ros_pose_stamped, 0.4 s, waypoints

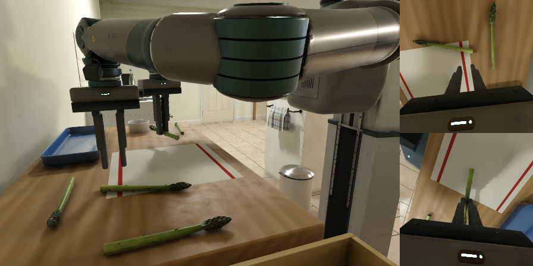R 584 -24 56, 0 0 -100, 87 50 0, 11. L 680 223 47, -1 0 -100, 98 20 -1, 27. Base. Camera 539 742 235, -10 -96 -24, -99 11 -2
right_pose: {position: {x: 0.5838, y: -0.0236, z: 0.0560}, orientation: {x: 0.499, y: 0.866, z: 0.002, w: 0.000}}
right_gripper: {position: 0.0112}
left_pose: {position: {x: 0.6801, y: 0.2232, z: 0.0472}, orientation: {x: -0.632, y: -0.775, z: 0.003, w: 0.001}}
left_gripper: {position: 0.0271}
base: {forward: 0.0000, left: 0.0000, turn_left: 0.000}

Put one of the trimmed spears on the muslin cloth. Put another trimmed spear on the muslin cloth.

right_pose: {position: {x: 0.5829, y: 0.0466, z: 0.0513}, orientation: {x: 0.597, y: 0.802, z: 0.002, w: 0.001}}
right_gripper: {position: 0.0091}
left_pose: {position: {x: 0.7352, y: 0.2874, z: 0.0499}, orientation: {x: -0.628, y: -0.778, z: -0.001, w: 0.000}}
left_gripper: {position: 0.0332}
